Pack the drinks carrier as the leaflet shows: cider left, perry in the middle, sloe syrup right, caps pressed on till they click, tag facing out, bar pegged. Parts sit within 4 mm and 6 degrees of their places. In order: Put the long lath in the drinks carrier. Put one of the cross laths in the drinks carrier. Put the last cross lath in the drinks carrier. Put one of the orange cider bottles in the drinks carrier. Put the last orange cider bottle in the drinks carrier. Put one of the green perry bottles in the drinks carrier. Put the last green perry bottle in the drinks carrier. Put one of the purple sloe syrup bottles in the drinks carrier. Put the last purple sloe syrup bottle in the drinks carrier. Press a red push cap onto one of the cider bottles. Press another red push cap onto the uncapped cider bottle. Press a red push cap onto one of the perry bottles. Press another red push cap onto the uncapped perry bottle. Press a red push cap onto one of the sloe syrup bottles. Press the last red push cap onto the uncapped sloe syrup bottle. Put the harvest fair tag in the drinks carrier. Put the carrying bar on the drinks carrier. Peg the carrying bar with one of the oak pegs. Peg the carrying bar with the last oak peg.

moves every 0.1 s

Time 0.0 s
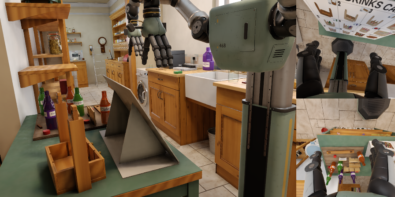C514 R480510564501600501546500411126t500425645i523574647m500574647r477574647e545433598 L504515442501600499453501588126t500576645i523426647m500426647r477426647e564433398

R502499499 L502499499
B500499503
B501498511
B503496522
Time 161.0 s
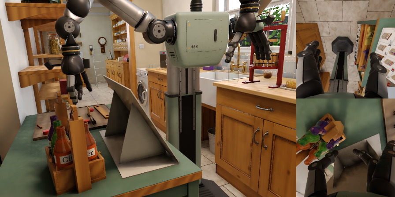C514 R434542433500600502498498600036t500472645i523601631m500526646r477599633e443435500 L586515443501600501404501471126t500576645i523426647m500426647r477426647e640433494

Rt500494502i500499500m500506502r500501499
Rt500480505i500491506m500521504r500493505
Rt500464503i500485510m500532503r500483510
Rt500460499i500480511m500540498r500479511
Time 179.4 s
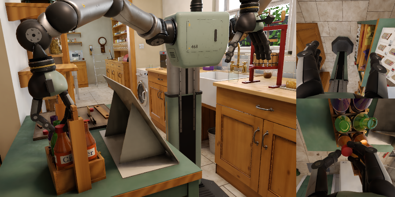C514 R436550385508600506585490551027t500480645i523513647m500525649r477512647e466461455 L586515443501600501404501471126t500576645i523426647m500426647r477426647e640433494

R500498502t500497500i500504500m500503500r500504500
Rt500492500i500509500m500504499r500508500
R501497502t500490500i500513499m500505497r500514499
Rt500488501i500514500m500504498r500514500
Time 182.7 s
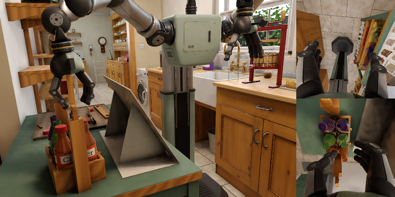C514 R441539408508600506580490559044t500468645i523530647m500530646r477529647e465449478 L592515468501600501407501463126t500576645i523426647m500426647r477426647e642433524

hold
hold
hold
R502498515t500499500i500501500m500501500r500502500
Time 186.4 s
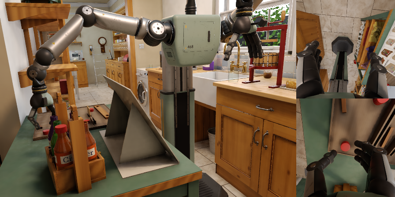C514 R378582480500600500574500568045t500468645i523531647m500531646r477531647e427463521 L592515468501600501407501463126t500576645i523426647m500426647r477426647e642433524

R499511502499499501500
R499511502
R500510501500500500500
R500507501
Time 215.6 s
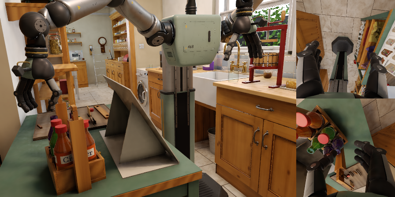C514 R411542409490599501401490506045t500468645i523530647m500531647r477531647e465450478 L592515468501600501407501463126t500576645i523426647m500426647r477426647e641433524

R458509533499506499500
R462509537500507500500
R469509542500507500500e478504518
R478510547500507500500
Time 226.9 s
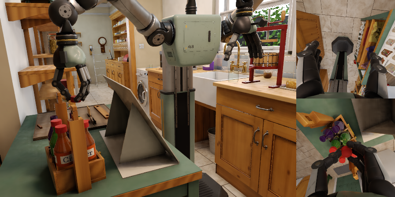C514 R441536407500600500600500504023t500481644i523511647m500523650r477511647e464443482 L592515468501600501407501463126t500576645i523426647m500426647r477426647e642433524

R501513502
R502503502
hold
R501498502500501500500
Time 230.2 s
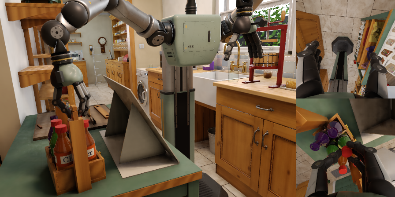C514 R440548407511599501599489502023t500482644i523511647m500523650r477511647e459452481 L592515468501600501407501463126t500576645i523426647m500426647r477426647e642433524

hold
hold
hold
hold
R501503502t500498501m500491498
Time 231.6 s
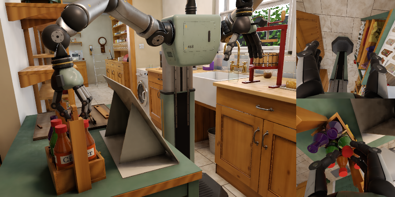C514 R440551407511599500599489502039t500473644i523522647m500530648r477522647e458453481 L592515468501600501407501463126t500576645i523426647m500426647r477426647e642433524

R501497502m500501499
Rt500498500
Rm500499500
Rt500502500m500499500
R501496502t500501500i500501500m500500499r500501500
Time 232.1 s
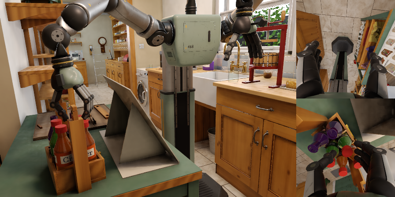C514 R440550407511599500599489502045t500467645i523530647m500530647r477530647e459453481 L592515468501600501407501463126t500576645i523426647m500426647r477426647e642433524

R502485503500501500500m500501500
R503475505500503500500m500501500
R507474514500505501500
R511481524500508501500
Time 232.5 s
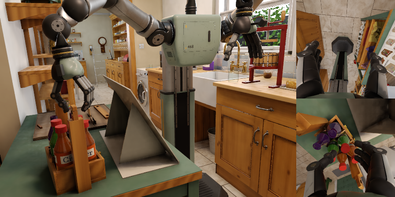C514 R441542410510599499599490498045t500468645i523531647m500531647r477531647e458447485 L592515468501600501407501463126t500576645i523426647m500426647r477426647e642433524

R513493536500511500500
R512503546501513500500
R503508550501514501500e472497541
R491509551501515501500e477495542
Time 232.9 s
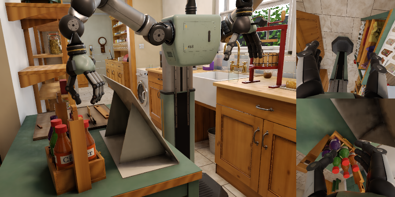C514 R444543428509600497597491479045t500468645i523531647m500531647r477531647e444444502 L592515468501600501407501463126t500576645i523426647m500426647r477426647e641433524

R482509550501516500500e480498541
R478509549501517500500e482501539
R476509548501517501500e487499537
R474509548501518501500e492497535
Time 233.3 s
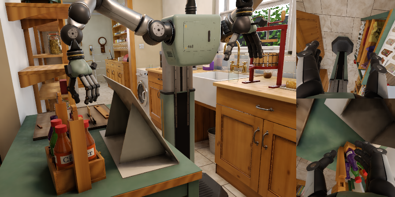C514 R434547448508600496589491455045t500468645i523531647m500531647r477531647e436443521 L592515468501600501407501463126t500576645i523426647m500426647r477426647e642433524

R474509548501518501500
R475509547501518501500
R475509546501519501500
R475509546501519501500
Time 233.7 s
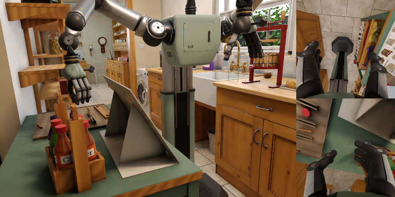C514 R422552468505600495573493432045t500468645i523531647m500531647r477531647e433441537 L592515468501600501407501463126t500576645i523426647m500426647r477426647e641433524

R475508545501518501500
R476508545501518500500
R476508545501519500500
R476508544501519501500
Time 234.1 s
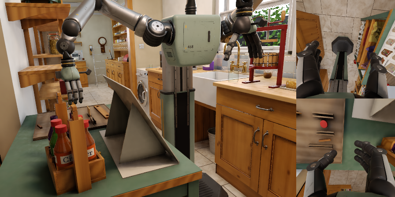C514 R410556487503600495551494414045t500468645i523531647m500531647r477531647e433440549 L592515468501600501407501463126t500576645i523426647m500426647r477426647e641433524

R475509545501518501500
R475509545501518500500
R475508545501519500500
R476509545501519501500
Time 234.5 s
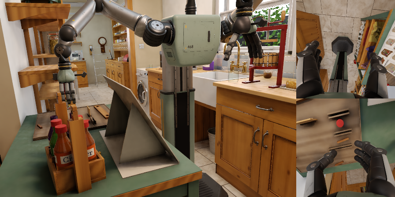C514 R399560506502600496525496403045t500468645i523531647m500531647r477531647e434441558 L592515468501600501407501463126t500576645i523426647m500426647r477426647e641433524

R475509547501519501500
R475509547501518500500
R474509547501518500500
R474509547501518500500
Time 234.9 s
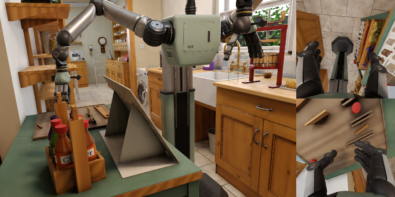C514 R387565526500600497497497400045t500468645i523531647m500531647r477531647e434445566 L592515468501600501407501463126t500576645i523426647m500426647r477426647e641433523

R474509547501518500500
R474509548501517500500
R474509548501516500500
R474509548501516500500
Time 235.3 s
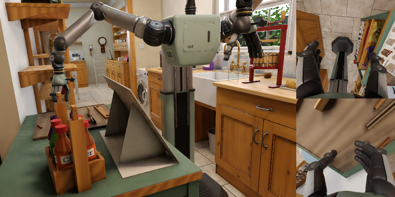C514 R374569546500600498471498404045t500468645i523531647m500531647r477531647e432451572 L592515468501600501407501463126t500576645i523426647m500426647r477426647e641433523

R474509547501515500500
R475510545501514500500
R479510538501512500500
R484511530501509500500
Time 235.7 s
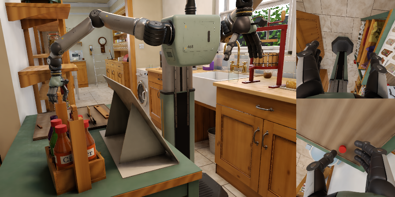C514 R363574564501600499451500413045t500468645i523531647m500531647r477531647e429460573 L592515468501600501407501463126t500576645i523426647m500426647r477426647e641433523

R491516518501505501500
R497518508500503501500
R500512502
hold
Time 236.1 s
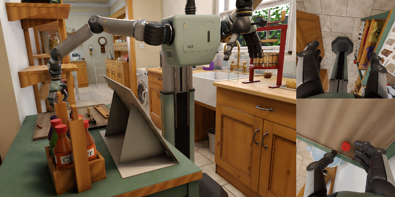C514 R360580569500600500447500416045t500468645i523531647m500531647r477531647e427467573 L592515468501600501407501463126t500576645i523426647m500426647r477426647e641433523

hold
hold
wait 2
R501500500
hold
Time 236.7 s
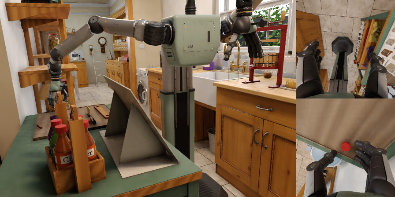C514 R360580568500600500447500415045t500468645i523531647m500531647r477531647e427467573 L592515468501600501407501463126t500576645i523426647m500426647r477426647e641433523

hold
hold
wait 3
R500504502
R500509502
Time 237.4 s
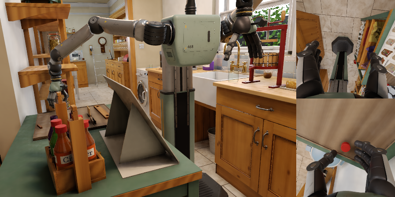C514 R360582568500600500447500415045t500468645i523531647m500531647r477531647e427468573 L592515468501600501407501463126t500576645i523426647m500426647r477426647e641433523

R500512501
R499513501
R500511501
R501508501
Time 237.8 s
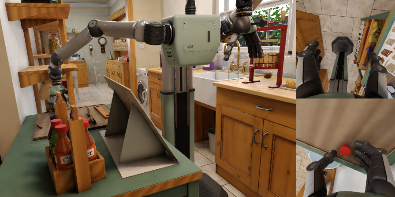C514 R360587568500600500447500415045t500468645i523531647m500531647r477531647e426473572 L592515468501600501407501463126t500576645i523426647m500426647r477426647e641433523

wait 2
R501499501
hold
Rt500509500i500490500m500490500r500490500
Rt500511500i500490502m500489501r500490501
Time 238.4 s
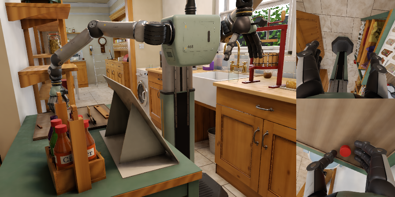C514 R360588569500600500447500415042t500469645i523529647m500529647r477529647e426473572 L592515468501600501407501463126t500576645i523426647m500426647r477426647e641433523

Ri500490501m500489500r500490501
Ri500489500m500490500r500489500
Rt500504500i500489499m500491499r500489499
Rt500505500i500492499m500486498
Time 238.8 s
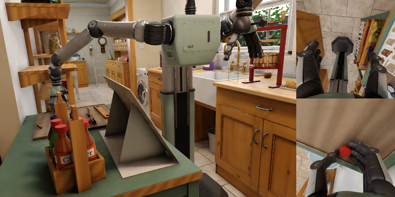C514 R360588568500600500447500415026t500476645i523516648m500520648r477515648e426473572 L592515468501600501407501463126t500576645i523426647m500426647r477426647e641433523

Rt500508499m500487497
Rt500510498
Rt500513496
Rt500515495
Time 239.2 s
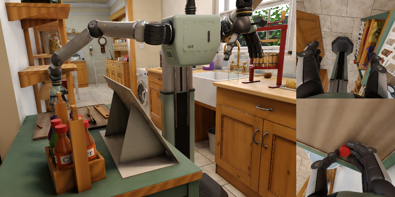C514 R360588569500600500447500415024t500477646i523512647m500519649r477511647e426473572 L592515468501600501407501463126t500576645i523426647m500426647r477426647e641433523

Rt500516493
hold
hold
R501496501
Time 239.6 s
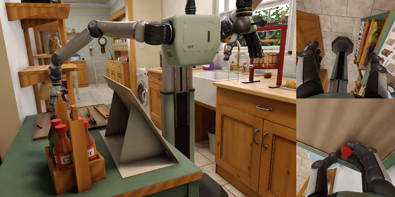C514 R360588569500600500447500415023t500481644i523512647m500523650r477511647e426473572 L592515468501600501407501463126t500576645i523426647m500426647r477426647e641433523

R501492501
R500487502
R500484501
R501485501
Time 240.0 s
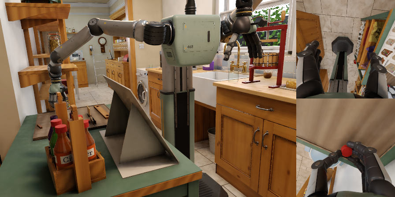C514 R360583569500600500447500415023t500482643i523512647m500524650r477511647e427470573 L592515468501600501407501463126t500576645i523426647m500426647r477426647e641433523

R501490501
R501495501
hold
hold
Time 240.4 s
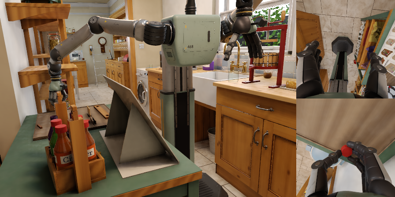C514 R360581569500600500447500415023t500482643i523512647m500524650r477511647e427468573 L592515468501600501407501463126t500576645i523426647m500426647r477426647e641433523

hold
R504493488
R507488473
R511484461500501500500
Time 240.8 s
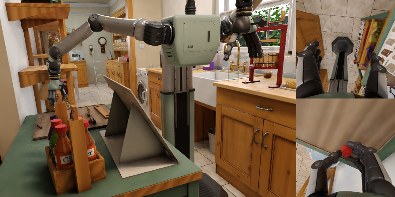C514 R362577561500600500446500416023t500482643i523512647m500524650r477511647e428465572 L592515468501600501407501463126t500576645i523426647m500426647r477426647e641433523

R512481455
R512480452500501499500
R513480451500502499500
R512480451500502500500
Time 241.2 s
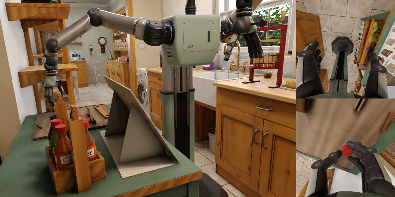C514 R368569539500600500444500417023t500482643i523512647m500524650r477511647e428458567 L592515468501600501407501463126t500576645i523426647m500426647r477426647e641433523

R512479452500502500500
R513480452
R513480451499501500500
R512480451499502500500
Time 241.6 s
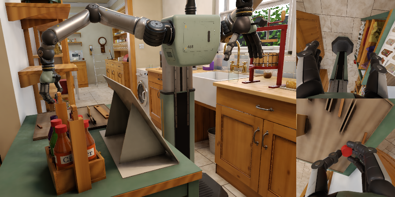C514 R373560518499600500443500418023t500482643i523512647m500524650r477511647e428454560 L592515468501600501407501463126t500576645i523426647m500426647r477426647e641433523

R512479451500502499500
R513479451500502499500
R513480451500502500500
R512480452500502500500
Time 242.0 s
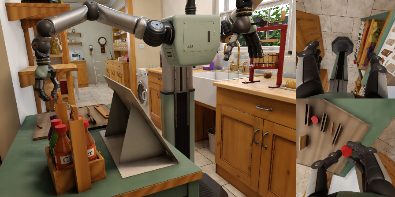C514 R379552496500600501440500420023t500482643i523512647m500524650r477511647e427452549 L592515468501600501407501463126t500576645i523426647m500426647r477426647e641433523

R513480452499502500500
R513480452499502500500
R512479452500502500500e503498460
R512479452500502500500e506496455
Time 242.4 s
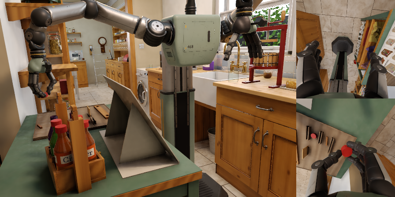C514 R385543474500600500437500422023t500482643i523512647m500524650r477511647e428452535 L592515468501600501407501463126t500576645i523426647m500426647r477426647e642433524

R513480452500502500500e508499455
R512482456
R510483460499502500500
R510484463
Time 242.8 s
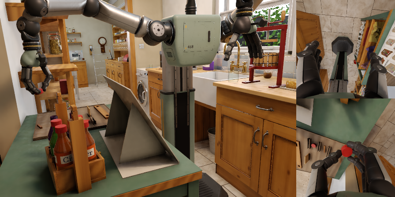C514 R390535454500600500435500424023t500482643i523512647m500524650r477511647e433451517 L592515468501600501407501463126t500576645i523426647m500426647r477426647e642433524

R511485466500501500500
R512486465500501500500e523494458
R517487462499502500500e526492459
R523487458499502500500
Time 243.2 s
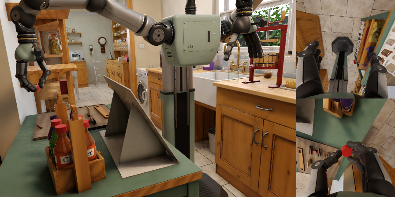C514 R397530437500600500433500425023t500482643i523512647m500524650r477511647e442449500 L592515468501600501407501463126t500576645i523426647m500426647r477426647e642433524

R530490457
R534493459500501500500
R536497463500502500500
R537500466
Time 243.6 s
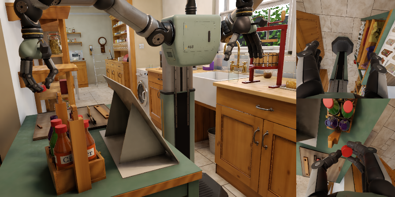C514 R412528419500600501432500427023t500482643i523512647m500524650r477511647e455450486 L592515468501600501407501463126t500576645i523426647m500426647r477426647e642433524

R530509474499501500500
R522520482
R511525492
R504525498
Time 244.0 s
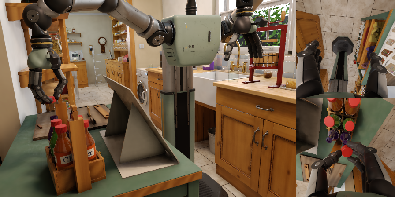C514 R421537412500600501431500427023t500482643i523512647m500524650r477511647e458453481 L592515468501600501407501463126t500576645i523426647m500426647r477426647e642433524

R501516501499501499500
hold
hold
hold
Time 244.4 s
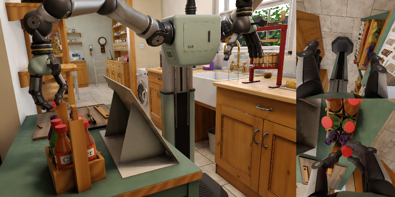C514 R421540412500600500431500428023t500482643i523512647m500524650r477511647e457455481 L592515468501600501407501463126t500576645i523426647m500426647r477426647e642433524

hold
hold
R500499503
hold
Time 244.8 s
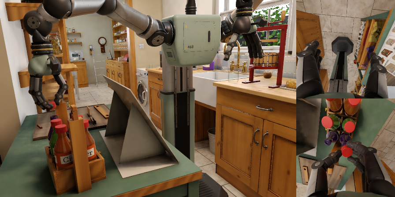C514 R420540412500600500431500428023t500482643i523512647m500524650r477511647e457455481 L592515468501600501407501463126t500576645i523426647m500426647r477426647e642433524

hold
R501499503
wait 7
R502498502
hold
hold
R501498502
hold
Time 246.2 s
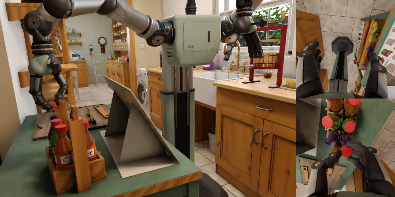C514 R421540412500600500431500428023t500482643i523512647m500524650r477511647e456455482 L592515468501600501407501463126t500576645i523426647m500426647r477426647e642433524

R501500503499500501500
R502506506495500505500
R504511507491500509500
R505512505491500507500
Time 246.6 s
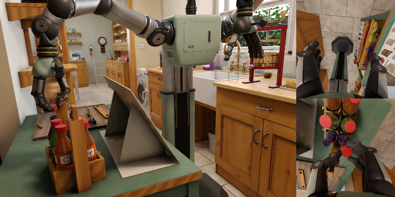C514 R421543413494600493431491428023t500482643i523512647m500524650r477511647e448454490 L592515468501600501407501463126t500576645i523426647m500426647r477426647e642433524

R503512503495500504500
R502513502
R502512501
R501511502
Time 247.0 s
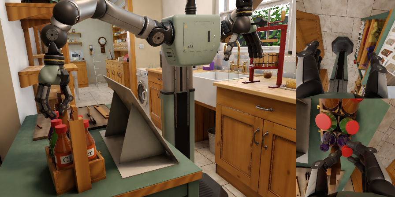C514 R422549413490599489432485429023t500483643i523512647m500524650r477511647e444457493 L592515468501600501407501463126t500576645i523426647m500426647r477426647e642433524

R500509503
R500505503499500500500
R500502503
R500498502
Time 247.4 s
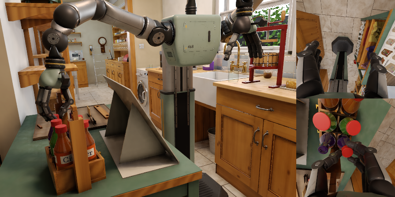C514 R422551413490599488432484429023t500483643i523512647m500524650r477511647e443458493 L592515469501600501407501463126t500576645i523426647m500426647r477426647e642433524

R500493502
R501489502
R502487502
R502489503
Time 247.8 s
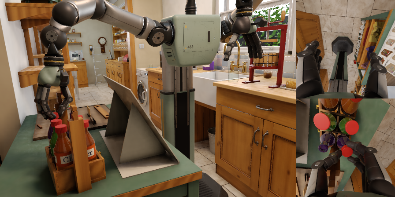C514 R421549413490599488432485429023t500483643i523512647m500524650r477511647e444457494 L592515468501600501407501463126t500576645i523426647m500426647r477426647e642433524

hold
hold
R501496502
hold
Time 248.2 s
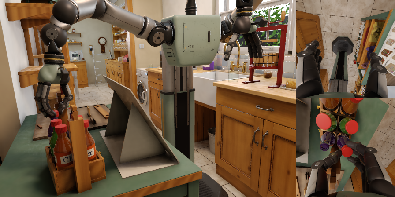C514 R421548413490599488432485429023t500483643i523512647m500524650r477511647e444456494 L592515468501600501407501463126t500576645i523426647m500426647r477426647e642433524

R501497502
hold
hold
hold
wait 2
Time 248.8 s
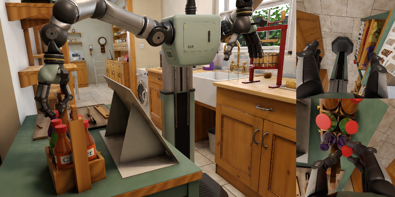C514 R421548413490599488432485429023t500483643i523512647m500524650r477511647e444456494 L592515468501600501407501463126t500576645i523426647m500426647r477426647e642433524

R501503502t500498501m500491498
R500507502t500499500m500499500
R500506503i500501500m500501500r500501500
R501502502m500502500
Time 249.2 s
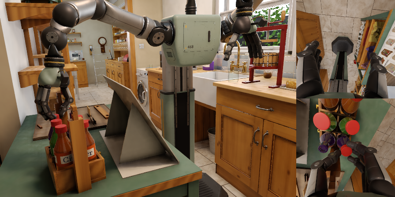C514 R421550413490599488432485429027t500480644i523512647m500525650r477511647e443458493 L592515468501600501407501463126t500576645i523426647m500426647r477426647e642433524

Rt500501499i500502500m500502500r500502500
Rt500500499i500502500r500502500
R500498502t500495500i500506500m500504499r500506500
Rt500488501i500512500m500504498r500512500
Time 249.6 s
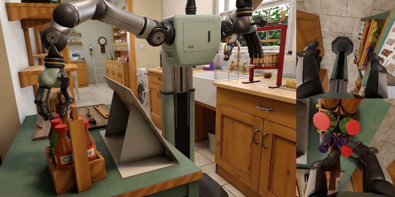C514 R421551413490599488432485429031t500478643i523516647m500528650r477515647e443458493 L592515468501600501407501463126t500576645i523426647m500426647r477426647e642433524

R501497502t500482502i500515500m500505498r500516500
R501497502i500512500m500503498
Rt500494501
Rt500500501m500500499
